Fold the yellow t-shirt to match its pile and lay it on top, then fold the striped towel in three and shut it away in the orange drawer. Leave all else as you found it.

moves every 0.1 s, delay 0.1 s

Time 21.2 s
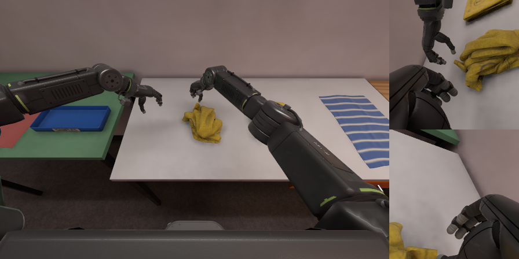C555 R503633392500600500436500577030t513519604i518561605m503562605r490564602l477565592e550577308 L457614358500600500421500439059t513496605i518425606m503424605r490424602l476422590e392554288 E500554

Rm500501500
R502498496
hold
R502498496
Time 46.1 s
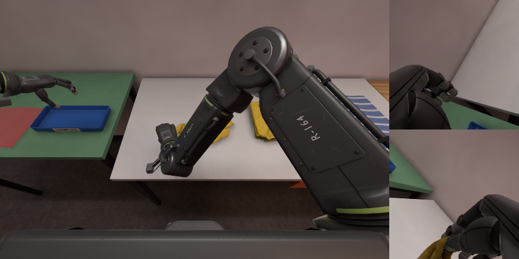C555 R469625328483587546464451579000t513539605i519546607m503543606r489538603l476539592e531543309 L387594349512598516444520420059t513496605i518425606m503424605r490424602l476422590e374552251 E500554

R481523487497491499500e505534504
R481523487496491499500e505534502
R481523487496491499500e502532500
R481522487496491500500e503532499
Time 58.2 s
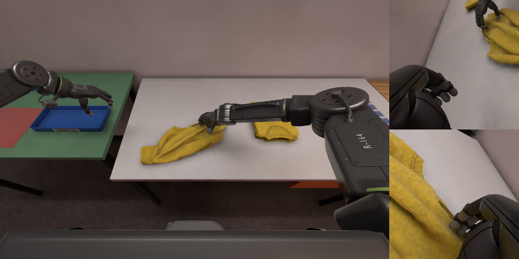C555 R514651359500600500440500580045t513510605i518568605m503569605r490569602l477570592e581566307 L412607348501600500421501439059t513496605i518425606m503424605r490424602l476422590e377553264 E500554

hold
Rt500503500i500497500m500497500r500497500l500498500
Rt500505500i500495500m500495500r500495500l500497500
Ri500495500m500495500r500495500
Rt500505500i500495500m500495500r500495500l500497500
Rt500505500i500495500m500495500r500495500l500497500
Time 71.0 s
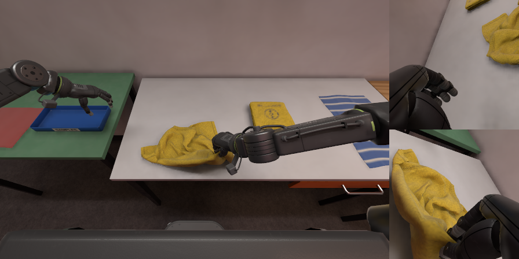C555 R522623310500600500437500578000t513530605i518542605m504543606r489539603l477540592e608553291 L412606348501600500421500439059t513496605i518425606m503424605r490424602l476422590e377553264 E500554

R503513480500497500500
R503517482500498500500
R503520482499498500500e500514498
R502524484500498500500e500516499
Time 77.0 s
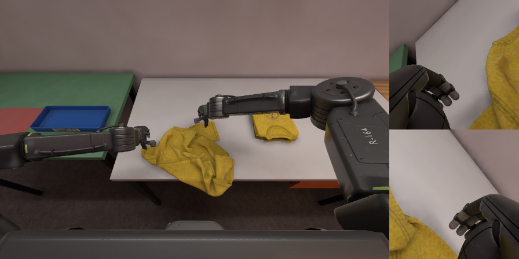C555 R509641363500600499470501596045t512511604i518568605m503569605r490569603l477571591e576562309 L451642332500600500510500400045t513489604i518432605m503432605r490431602l477430592e388570279 E500554

hold
hold
hold
R500507500 L500506500
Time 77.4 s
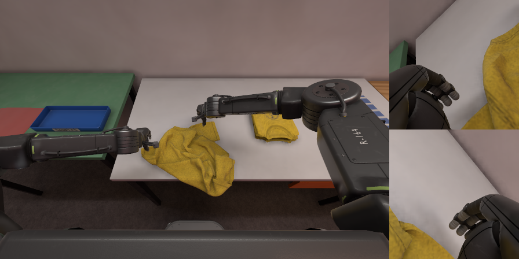C555 R509642364499600500471500596045t512511604i518568605m503569605r490569603l477571591e575563310 L451642332500600500511500401045t513489604i518432605m503432605r490431602l477430592e388571280 E500554

R498514501 L501513500500499500500
R497518500 L502518500
R498519499 L503519500
R498519499 L503519500501499500500
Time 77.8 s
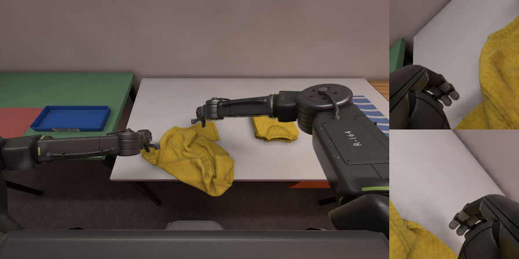C555 R508647365500600500471500596045t512511604i518568605m503569605r490569603l477571591e573567309 L451648332500600500512500401045t513489604i518432605m503432605r490431602l477430592e390573280 E500554

R498519499 L502519500501498500500
R499519499 L502519501e508508506
R499517499 L502517501
R500512499 L502511500
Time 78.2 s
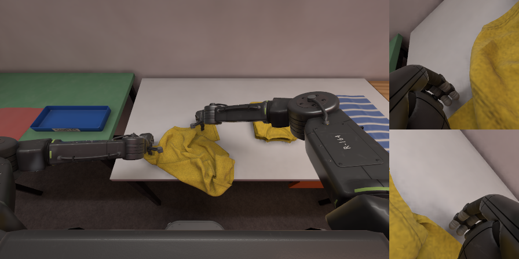C555 R507654365500600500471500596045t512511604i518568605m503569605r490569603l477571591e570572309 L452654333500600500513500401045t513489604i518432605m503432605r490431602l477430592e392577282 E500554

R500505499
L501501499
hold
hold
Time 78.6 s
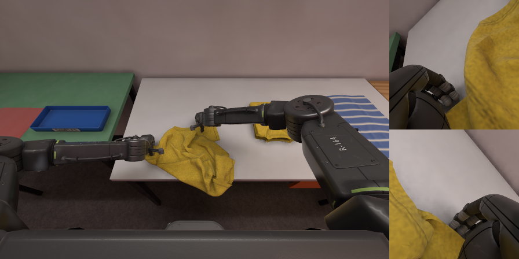C555 R507656365500600500471500596045t512511604i518568605m503569605r490569603l477571591e570573308 L452656333500600500513500401045t513489604i518432605m503432605r490431602l477430592e393577282 E500554

R501501499 L500500499
R500502499 L500502499
R500502499
hold
hold
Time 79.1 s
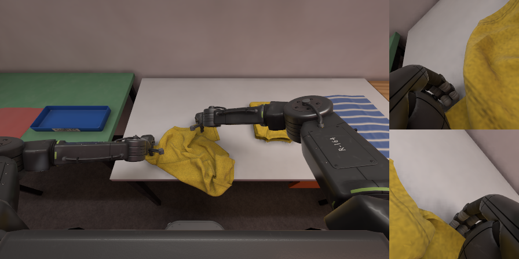C555 R507656365500600500471500596045t512511604i518568605m503569605r490569603l477571591e569573309 L452656333500600500513500401045t513489604i518432605m503432605r490431602l477430592e393578282 E500554

Rt501500501
hold
Rt501505500i500495500m500495500r500495500l500494500 Lt500495500i500505500m500504500r500505500l500505500
hold
Ri500495500m500495500r500495500l500494500 Li500505500m500504500r500505500l500505500
Rt500504500i500495500m500495500r499495500l500494500 Lt500495500i500505500m500504500r500505500l500505500
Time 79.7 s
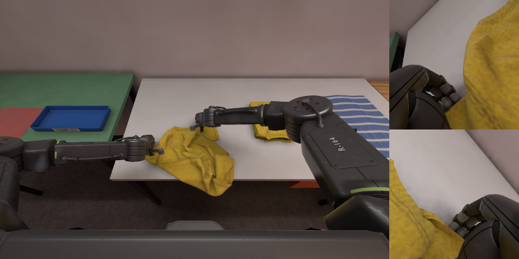C555 R507656365500600500471500596037t513514604i518564605m503564605r490564603l477565591e569573309 L452656333500600500513500401038t512487604i518437605m503436605r490436602l477435592e393578282 E500554

Rt500504500i500495500m500495500r499494500l500494500 Li500505500m500504500r500505500l500505500
Rt500504500i500495500m500495500r500494500l500494500 Lt500496500i500505500m500504500r500505500l500505500
Rt500504500i500495500m500495500r500494500l500495500 Lt500496500i500506500m500504500r500505500l500505500
Rt500504500i500495500m500495500r500494500l500495500 Lt500496500i500506500m500504500r500505500l500505500
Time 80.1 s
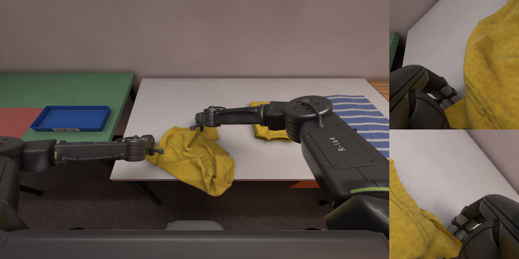C555 R507656365500600500471500596028t512517604i518558605m503558605r489557603l477558591e569573309 L452656333500600500513500401030t512484604i518443606m503440605r490442602l476441592e393578282 E500554

Rt500505500i500495500m500495500r500494500l500495500 Lt500495500i500506500m500504500r500505500l500505500
Rt500505500i500495500m500495500r500494500l500496500 Lt500495500i500506500m500504501r500505500l500506500
Rt500505500i500495500m500495500r500494499l500496500 Lt500495500i500506500m500504501r500505500l501506500
Rt500506500i500495500m500495500r500494499l500496500 Lt500495500i500506500m500505500r500505500l501506500
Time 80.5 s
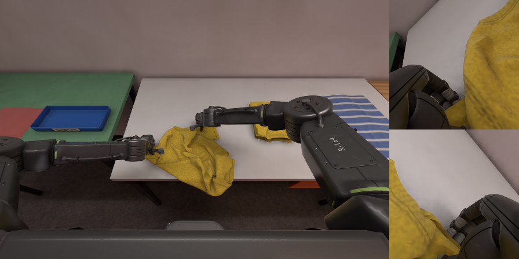C555 R507656365500600500471500596019t512520605i518552605m503552605r489550602l477552591e569573309 L452656333500600500513500401020t512480605i518450606m503445606r490448602l476448592e393578282 E500554

Rt500506500i500495500m500495500r500494500l500496500 Lt501494500i500506500m500506500r500505500l500506500
Rt500506500i500495500m500495500r500495500l500496500 Lt501494500i500506500m500506500r500505500l500505500
Rt500506500i500495500m500494500r500495500l500496500 Lt501494500i500507499m500505500r500505500l500505500
Rt500507500i500494500m500494500r500494500l500496500 Lt500494500i500507498m500506500r500505500l500506500
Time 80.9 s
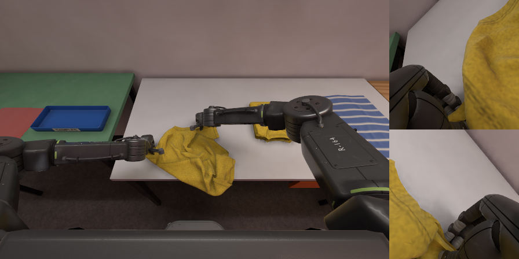C555 R507656365500600500471500596007t512526605i518546606m503546606r489543602l477547591e569573309 L452656333500600500513500401008t512475605i518457606m503452606r490454602l477454592e393578282 E500554

Rt501507499i500494499m500494499r500495500l500495500 Lt500493499m500506499r500506500l500506500
Rt501508499i500493498m500494499l500495500 Lt500492500m500506500r500506500
Rt501512497i499494498m500496499l500495500 Lt500497499m500506499
Rt504530487i498485493m501492495 Lm500505500
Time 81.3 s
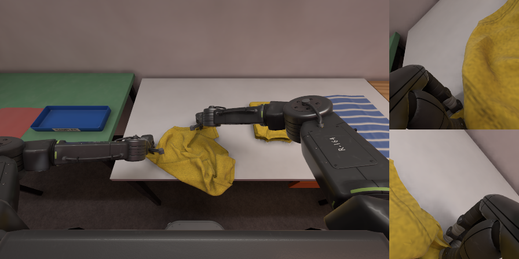C555 R507656365500600500471500596003t512527606i518543606m503542606r489539602l476541592e569573309 L452656333500600500513500401001t512473606i518460605m503458606r489461603l477460592e393578282 E500554

Rt507544473i497476487m502487492 Lt503476491i498511495m500505497
Rt508546468i497473484m502485491 Lt506461480i497519489m501509494
R501501499 Lt508452468i495524484m501511491
Lm502512492
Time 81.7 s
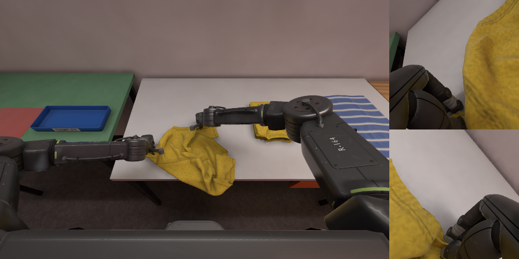C555 R507656365500600500471500596000t512530605i518543606m503543606r489539602l476540592e569573309 L452656333500600500513500401000t513470605i518460605m503460605r490461602l477460592e393578282 E500554

hold
Ri497472484m502484490
Rt508545469
R502496499501501500500 L500496500m502512493
R504489498502501500500m502483490e506492501 L500488500501501500500
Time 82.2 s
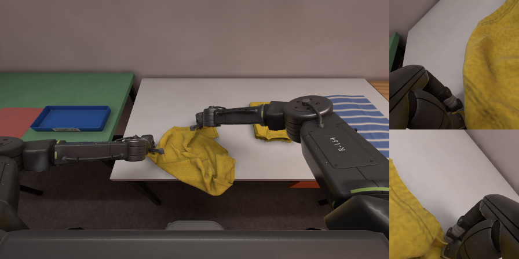C555 R507656365499600500471500596000t512530605i518543606m502543606r489539602l477540592e570573309 L452656333500600500513500401000t512469604i518460605m503460605r490461602l477460592e393578282 E500554

R505481497503500500500t509545468i496472483 L500481500503502501500t508456469
R506476496503500501500 L501476499504503501500
R506475495503500501500 L501475499504503500500
R507475495503500501500 L500474501503503500500
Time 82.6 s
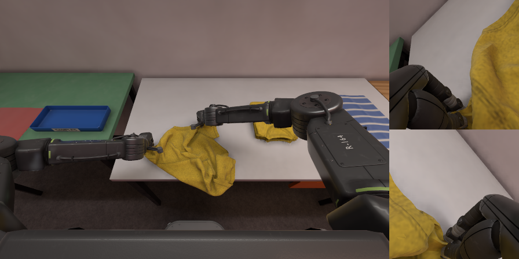C555 R508650364499600503472496596000t512530605i518543606m504543607r489539602l477540592e575568308 L452650333500600504511504401000t512468604i519459605m503460605r490461602l477460592e390574280 E500554

R507474496503500501500 L500474502503504500500
R507474496503500501500 L501474502503504501500
R507473496503500501500e513483498 L501473501503503500500e494486498
R507472496503500501500 L500472501503503500500
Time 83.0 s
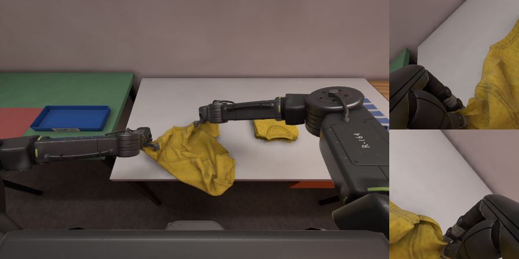C555 R511641363498600507472492596000t512530605i518543606m504543607r489539602l477540592e580564307 L452641334500600507506507400000t513468604i519459605m503460605r490461602l477460592e388570279 E500554

R508471496504500501500 L500471502505503500500
R509471495506500502500 L501471502507504500500
R509470494508500502500 L501470502508504499500m502513492
R509469494509500503500 L501469502509504499500
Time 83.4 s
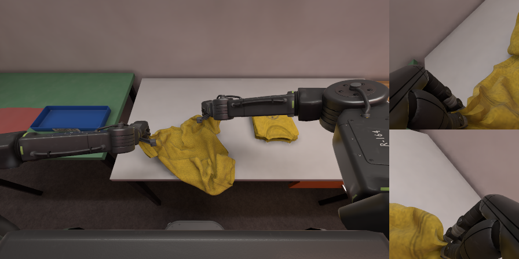C555 R513631362496599513472486595000t512531605i518543606m504543607r489539602l477540592e586559305 L452631335500599514502514401000t513468604i519459605m503460605r490461602l477460592e385567277 E500554

R509468494509501503500e518488492 L500468503510504499500
R510468494509501503500e518489491 L500468503510504499500
R510468494509501502500e517488491 L500468504510504499500
R510468493509501502500 L500467504509504499500
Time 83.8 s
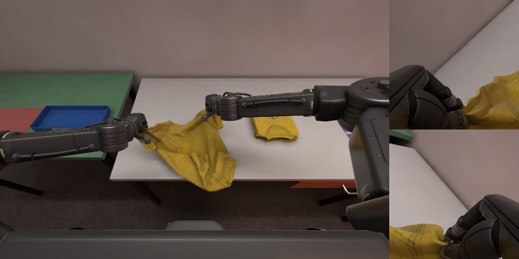C555 R516619361493597524473475593000t512531605i518543606m504544607r489539602l477540592e593555302 L452619337503597525498525403000t513468604i519459605m503460605r490461602l477460592e382563273 E500554

R511467493509501502500 L500466505509504499500
R511465494509501503500 L500465505509504499500
R512464494509500503500 L499465506510504499500
R512464493509500502500 L500465505510504499500
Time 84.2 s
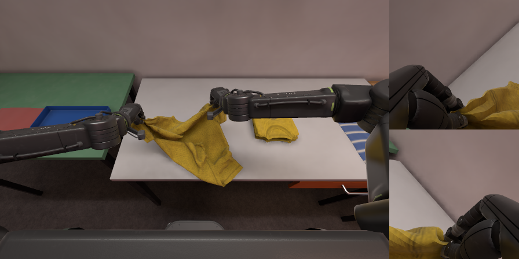C555 R520607359491593535475464590000t512531604i519543606m504544607r489539602l477540592e600553298 L452608340505593535493536407000t513468604i519459605m503460605r490461602l477460592e380560269 E500554

R512464493509500502500e516488487 L500464506510504498500e496488493
R511463492509501502500e516486487 L500463507510503498500
R512462493509501503500 L499462508510504499500
R512461493509501503500 L499461508510504499500
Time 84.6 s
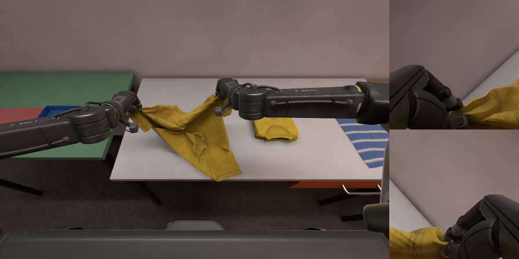C555 R524595357488588545477453585000t512531604i519543606m504544607r489539602l477540592e606549293 L452595343508588546490547412000t513468604i519459605m503460605r490461602l477460592e378556267 E500554

R513461494509501503500 L499460508510504499500
R513460493509501502500 L499460507510504499500
R513459493509501502500e513489484 L499459508510504499500
R513459492509500502500e512487483 L499458508509504498500
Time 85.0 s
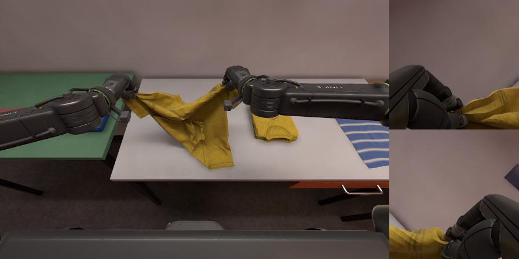C555 R528581356486583555479444580000t512531604i519543606m504544607r489539602l477540592e611546287 L451581346512582555486557419000t513468604i519458605m503460605r490461602l477460592e377553264 E500554

R513459492510500503500 L499457508510504498500
R514457493510501503500t508544469 L499457508510504499500
R514457492510501503500 L499457508510504499500
R514456492509501502500 L498456509510503499500
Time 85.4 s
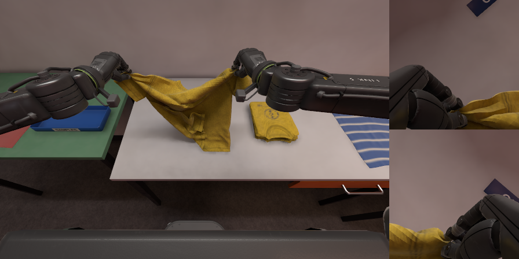C555 R533565354484575564482434573000t512532604i519543606m504544608r489539603l477540592e616542281 L451565350516575564483566427000t513467604i519458605m503460605r490461602l477460592e376550263 E500554

R511465493507500502500 L498465507508503499500
R507480495504500501500 L499480503
L500492500
R501498499
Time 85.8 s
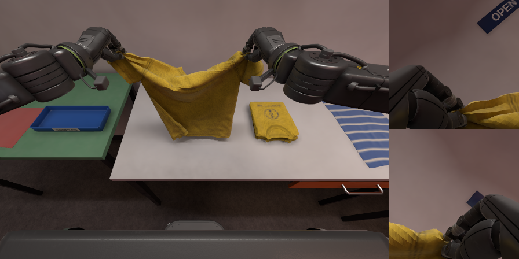C555 R536554352483570569484428568000t512532604i519543606m504544608r489539603l477540592e618541277 L450554353519570569482572433000t513467604i519458606m503460605r490461602l477460592e376549263 E500554

hold
hold
hold
hold
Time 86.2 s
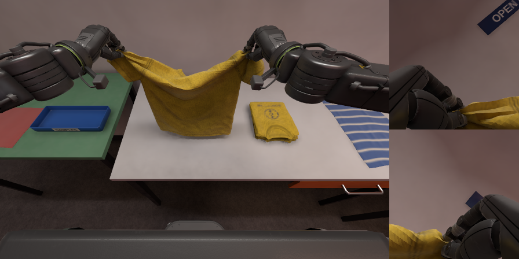C555 R536554352483570570484428568000t512532604i519543606m504544608r489539603l477540592e618541277 L451554352519570569482572433000t513467604i519458606m503460605r490461602l477460592e376549263 E500554

hold
R500500499
hold
hold
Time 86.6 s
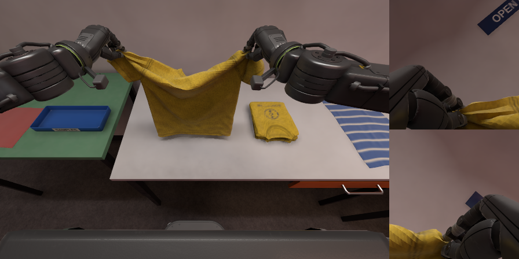C555 R536554352483570570484428568000t512532604i519544606m504544608r489539603l477540592e618541277 L451554352519570569482572433000t513467604i519458606m503460605r490461602l477460592e376549263 E500554

hold
hold
hold
hold
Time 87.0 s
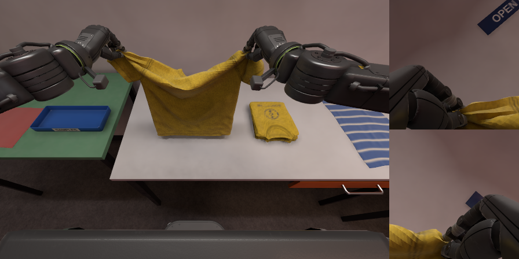C555 R536554352483570570484428568000t512532604i519544606m504544608r489539603l477540592e618541277 L451554352519570569482572433000t513467604i519458606m503460605r490461602l477460592e376549263 E500554

hold
hold
hold
hold
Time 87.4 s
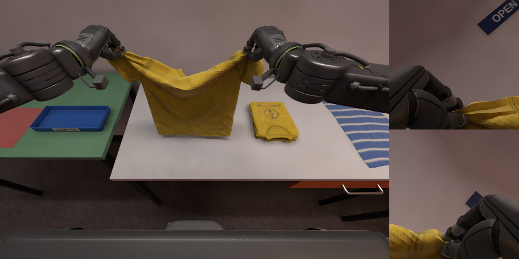C555 R536554352483570570484428568000t512532604i519544606m504544608r489539603l477540592e618541277 L451554352519570569482572433000t513467604i519458606m503460605r490461602l477460592e376549263 E500554

hold
hold
hold
hold
hold
